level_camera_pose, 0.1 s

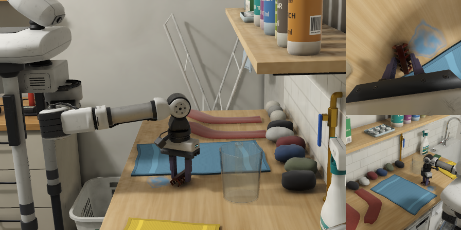R 3 607 1471, 0 100 1, -87 0 50, 37. Camera 628, -1 27 96, 100 4 0
R501652618500600501413500550037

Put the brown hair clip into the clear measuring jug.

R501649618500600501413500549027
